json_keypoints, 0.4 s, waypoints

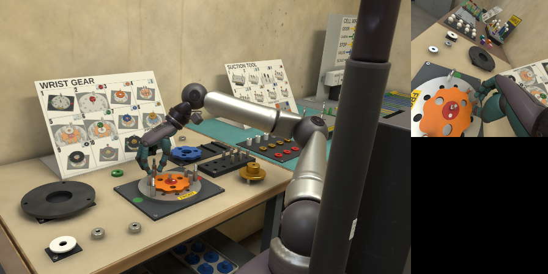R 514 73 904, -1 6 -100, 36 93 5, 17, tips 15 31 124, 24 63 125, 6 63 125, -10 40 64, -21 39 58. Base. Camera -242 604 1338, 68 -65 -34, -68 -73 5
{"arm": {"points": [515.1, 66.2, 1023.9, 507.4, 55.7, 903.2, 520.8, 89.9, 904.9], "thumb": [14.7, 30.8, 124.3], "index": [23.7, 62.5, 125.4], "middle": [6.3, 62.7, 125.3], "ring": [-9.8, 39.9, 63.8], "little": [-21.4, 38.8, 58.0]}, "base": [0.0, 0.0, 0.000]}

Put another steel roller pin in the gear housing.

{"arm": {"points": [510.8, 24.9, 1069.4, 502.8, 15.2, 948.6, 520.1, 48.0, 950.6], "thumb": [14.7, 30.9, 124.3], "index": [23.2, 62.9, 125.5], "middle": [6.4, 62.8, 125.3], "ring": [-9.8, 39.9, 65.8], "little": [-21.4, 38.8, 60.0]}, "base": [-0.1, 0.0, 0.000]}
